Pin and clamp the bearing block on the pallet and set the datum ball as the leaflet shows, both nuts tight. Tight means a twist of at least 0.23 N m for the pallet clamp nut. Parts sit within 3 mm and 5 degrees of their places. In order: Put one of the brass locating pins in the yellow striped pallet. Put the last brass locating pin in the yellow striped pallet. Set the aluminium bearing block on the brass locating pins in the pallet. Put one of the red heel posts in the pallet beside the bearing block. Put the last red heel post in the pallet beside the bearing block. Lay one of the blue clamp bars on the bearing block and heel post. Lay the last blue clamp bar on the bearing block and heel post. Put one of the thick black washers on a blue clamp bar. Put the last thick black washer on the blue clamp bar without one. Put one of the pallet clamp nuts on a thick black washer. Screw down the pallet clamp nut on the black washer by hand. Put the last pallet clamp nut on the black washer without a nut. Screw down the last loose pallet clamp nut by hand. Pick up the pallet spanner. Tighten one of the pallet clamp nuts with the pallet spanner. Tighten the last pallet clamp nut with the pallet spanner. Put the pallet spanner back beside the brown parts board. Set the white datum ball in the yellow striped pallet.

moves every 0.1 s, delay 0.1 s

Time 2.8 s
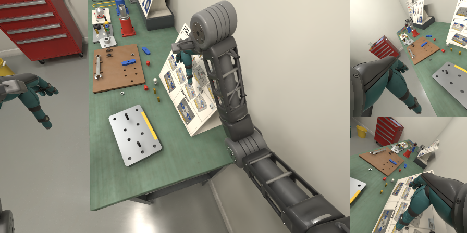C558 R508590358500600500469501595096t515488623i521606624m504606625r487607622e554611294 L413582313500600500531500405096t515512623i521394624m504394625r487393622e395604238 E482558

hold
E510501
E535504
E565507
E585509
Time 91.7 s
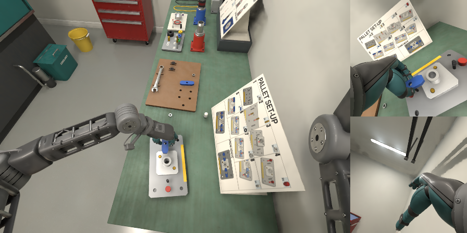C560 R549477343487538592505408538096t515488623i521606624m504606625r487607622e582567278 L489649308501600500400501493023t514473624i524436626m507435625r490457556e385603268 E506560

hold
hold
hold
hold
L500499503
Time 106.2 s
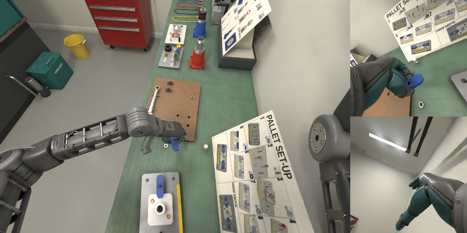C560 R549477343487538592505408538096t515488623i521606624m504606625r487607622e582567278 L497648307500600500402500478023t515472624i524434625m506433625r490457556e389605271 E506560

L494502478499514500500
L497500489
hold
hold
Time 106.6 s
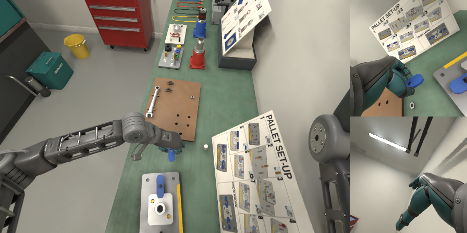C560 R549477343487538592505408538096t515488623i521606624m504606625r487607622e582567278 L495649299500600500400500494023t515472624i524434625m506433625r490457556e387605269 E506560

B499500500
B493500500
B483500500
B470501500
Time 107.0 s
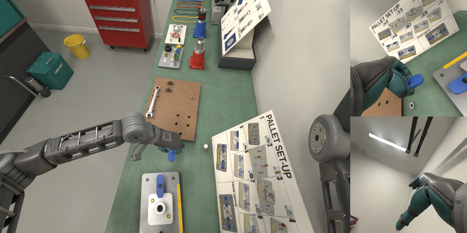C560 R549477343487537592505408538096t515488623i521606624m504606625r487607622e582567277 L495649300500600500400500494023t515472624i524434625m506433625r490457556e387605269 E506560

B458501500
B448501500
B441501500
B436501500
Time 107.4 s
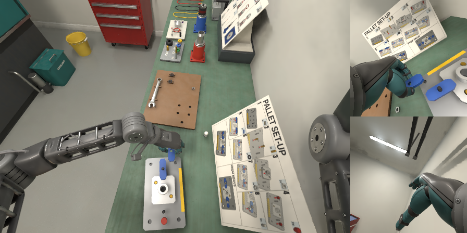C560 R549477343487538592505408538096t515488623i521606624m504606625r487607622e582567278 L495649300500600499400500494023t515472624i524434625m506433625r490457556e387605269 E506560

B433501500
B433502500
Lt501485496i498509497 B435502501
B440501501
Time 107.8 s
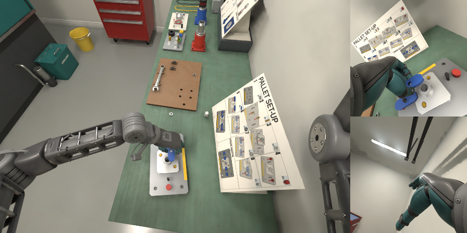C560 R549477343487538592505408538096t515488623i521606624m504606625r487607622e582567278 L495649299500600499400500493023t515472624i524434625m506433625r490457556e387605269 E506560

B447500500
B457501500
B468501500
B481500500
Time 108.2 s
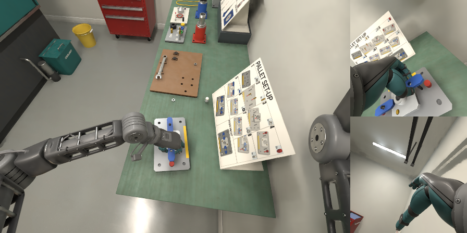C560 R549477343487538592505408539096t515488623i521606624m504606625r487607622e582567278 L495649299500600499400500493023t514472624i523434625m506434625r490457556e387605269 E506560

B492500500
hold
hold
hold
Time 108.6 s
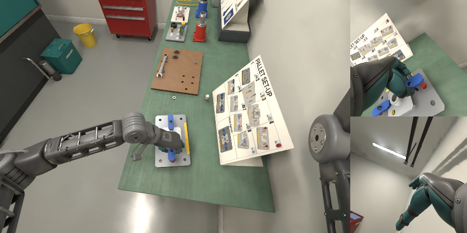C560 R549477343487537592505408538096t515488623i521606624m504606625r487607622e582567278 L495649300500600499400500493023t514472624i523434625m506434625r490457556e387605269 E506560

hold
hold
L500499501
L502498504
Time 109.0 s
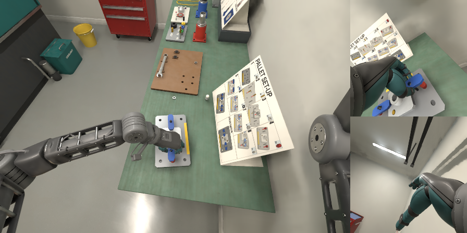C560 R549477343487538592505408538096t515488623i521606624m504606625r487607622e582567278 L495649300500600499400500493023t514472624i523434625m506434625r490457556e387605269 E506560

L503498506
L503504505
L501509502
L500508500
